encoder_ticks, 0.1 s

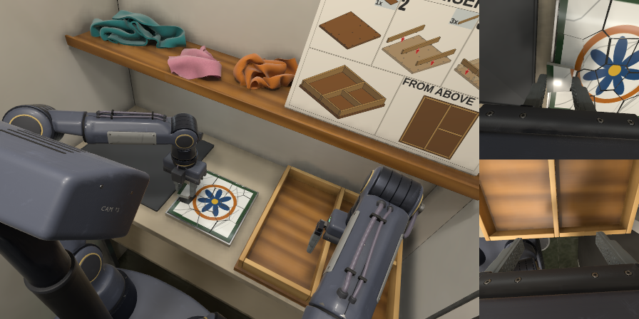R joints 1 -14 -2 86 -21 105 -9, 279 -362 173, 0 0 -100, 0 -100 0, 110. L joints 9 23 57 98 -33 86 57, 370 70 44, 0 0 -100, 2 -100 0, 37. Torso joints 305. Base. Camera -87 -225 717, 68 21 -70, 41 -91 12
2062,1894,2023,3028,1806,3245,1942,110,2152,2314,2697,3168,1674,3024,2693,37,305,0,0,2048

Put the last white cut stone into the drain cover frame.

2062,1893,2023,3029,1806,3244,1942,110,2152,2323,2722,3179,1668,3025,2672,34,305,0,0,2048
